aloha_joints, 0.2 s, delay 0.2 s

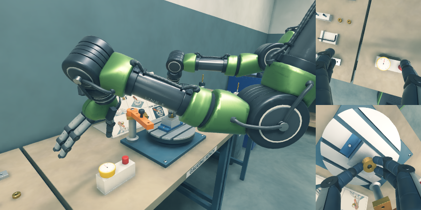R joints -35 40 51 -28 -82 -107, 611 111 134, -15 11 -98, -79 59 18, 17, tips 0 -17 144, 12 17 145, -12 17 146. L joints 45 14 96 41 -106 63, 511 535 181, 37 23 -90, 26 -96 -13, 126, tips 0 75 145, 12 -74 147, -12 -74 147. Torso joints 801. Base. Camera 72 688 427, 70 -64 -31, -66 -75 3
[0.789, 0.252, 1.676, 0.713, -1.842, 1.094, 1.00, 0.000, 0.075, 0.145, 0.012, -0.074, 0.147, -0.012, -0.074, 0.147, -0.603, 0.696, 0.893, -0.490, -1.424, -1.863, 0.14, 0.000, -0.017, 0.144, 0.012, 0.017, 0.145, -0.012, 0.017, 0.146, 0.801, 0.000, 0.000, 0.000]

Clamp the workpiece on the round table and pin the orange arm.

[0.790, 0.254, 1.672, 0.713, -1.841, 1.093, 1.00, 0.000, 0.075, 0.145, 0.012, -0.074, 0.147, -0.012, -0.074, 0.147, -0.596, 0.851, 0.605, -0.385, -1.809, -0.850, 0.02, 0.000, 0.001, 0.135, 0.012, 0.002, 0.140, -0.012, 0.001, 0.140, 0.801, 0.000, 0.000, 0.000]
